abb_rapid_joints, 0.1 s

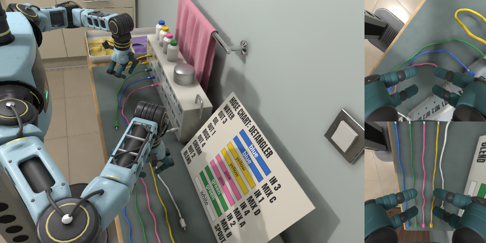R joints 77 76 -79 131 86 -90 55, 362 -261 907, 0 0 -100, 100 0 0, 24, tips 19 -20 109, 19 20 109, -19 20 109, -19 -20 109. L joints 55 58 -54 126 78 -105 -78, 386 213 913, 0 1 -100, 75 66 1, 22, tips 19 20 109, 19 -19 110, -19 -20 109, -19 20 109. Torso joints 657. Base. Camera 224 -723 1590, 31 65 -69, 93 -34 10
T_ROB_R: MoveAbsJ [76.6,75.7,-79.3,131.3,85.8,-90.5,55.4], vmax, fine, tool0;
T_ROB_R: g_MoveTo 24.0;
T_ROB_R: Set_thumb [18.6,-20.0,109.0];
T_ROB_R: Set_index [18.6,20.3,109.3];
T_ROB_R: Set_middle [-18.6,20.3,108.9];
T_ROB_R: Set_ring [-18.6,-20.3,109.3];
T_ROB_L: MoveAbsJ [55.3,57.8,-54.4,125.9,78.1,-104.8,-77.8], vmax, fine, tool0;
T_ROB_L: g_MoveTo 22.5;
T_ROB_L: Set_thumb [18.6,19.5,109.4];
T_ROB_L: Set_index [18.6,-19.2,109.7];
T_ROB_L: Set_middle [-18.6,-20.0,108.9];
T_ROB_L: Set_ring [-18.6,20.1,109.0];
Set_torso [656.6];
Set_base [0.0,0.0,0.0];

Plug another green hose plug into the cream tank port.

T_ROB_R: MoveAbsJ [76.6,75.7,-79.3,131.3,85.8,-90.4,55.4], vmax, fine, tool0;
T_ROB_R: Set_thumb [18.6,-20.4,109.0];
T_ROB_R: Set_index [18.6,20.8,108.8];
T_ROB_R: Set_middle [-18.6,20.6,108.8];
T_ROB_R: Set_ring [-18.6,-20.9,108.6];
T_ROB_L: MoveAbsJ [54.6,54.3,-57.7,128.5,75.5,-104.5,-83.2], vmax, fine, tool0;
T_ROB_L: g_MoveTo 22.1;
T_ROB_L: Set_thumb [18.6,19.6,109.3];
T_ROB_L: Set_index [18.6,-19.3,109.6];
T_ROB_L: Set_middle [-18.6,-20.0,109.2];
T_ROB_L: Set_ring [-18.6,20.2,109.4];
Set_base [-0.1,0.0,0.0];
